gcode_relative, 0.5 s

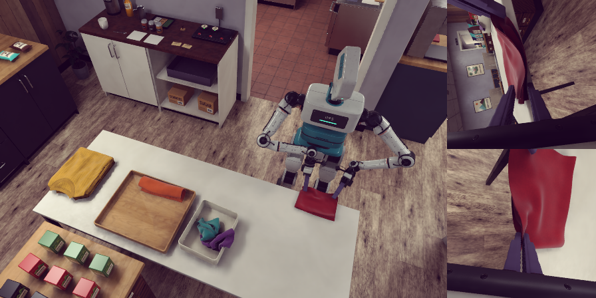R 383 -8 19, 47 12 -87, 88 -8 46, 5. L 379 174 11, 90 -30 -31, -29 11 -95, 28. Base. Camera 1573 -106 1721, -59 -23 -77, -36 93 -1

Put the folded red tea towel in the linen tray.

T1 G91 G1 X0.0 Y0.0 Z0.0 A0.0 B0.0 C0.0 S0.0
T2 G91 G1 X-2.7 Y0.4 Z3.5 A0.0 B0.1 C0.0 S24.4
